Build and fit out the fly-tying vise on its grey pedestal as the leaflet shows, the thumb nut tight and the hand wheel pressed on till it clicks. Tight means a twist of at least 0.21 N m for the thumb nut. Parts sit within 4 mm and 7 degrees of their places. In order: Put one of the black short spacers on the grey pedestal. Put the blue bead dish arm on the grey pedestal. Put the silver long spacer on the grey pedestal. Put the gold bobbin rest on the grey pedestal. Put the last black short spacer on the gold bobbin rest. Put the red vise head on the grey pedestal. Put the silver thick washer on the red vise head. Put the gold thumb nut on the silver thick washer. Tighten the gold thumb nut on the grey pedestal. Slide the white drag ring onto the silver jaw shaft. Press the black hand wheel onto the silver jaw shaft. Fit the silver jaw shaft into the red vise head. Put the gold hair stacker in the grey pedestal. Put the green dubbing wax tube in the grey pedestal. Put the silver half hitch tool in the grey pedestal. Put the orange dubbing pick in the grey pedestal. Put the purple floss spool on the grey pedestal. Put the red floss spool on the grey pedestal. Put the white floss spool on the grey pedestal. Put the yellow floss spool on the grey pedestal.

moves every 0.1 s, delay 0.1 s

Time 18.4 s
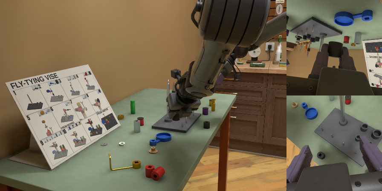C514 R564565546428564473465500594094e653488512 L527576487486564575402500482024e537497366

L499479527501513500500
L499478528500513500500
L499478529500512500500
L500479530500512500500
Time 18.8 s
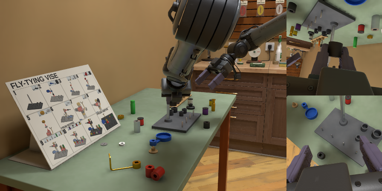C514 R564565546428564473465500594094e653488512 L526567500500564577400499501024e528498372

L500480530500512500500
L499480531500512499500
L498479531499513499500
L498479529499513500500
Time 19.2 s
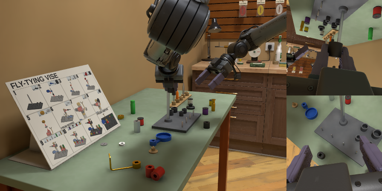C514 R564565546428564473465500594094e653488512 L526558513515564576402500519024e517500384

L498479529500512500500
L499482529500512500500
L500485530500511500500
L501492531500508500500
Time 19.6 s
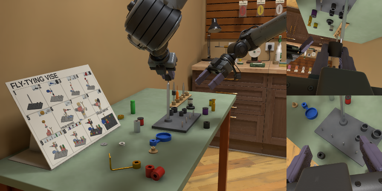C514 R564565546428564473465500594094e653488512 L525549526528564571407499537024e507499399

L502500532500505500500
L504506529500503500500
L504509524
L503509517
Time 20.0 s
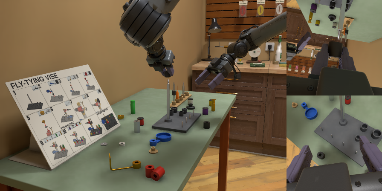C514 R564565546428564473465500594094e653488512 L526550540534564569410500544024e503498415

L502506512
L501503506
hold
hold
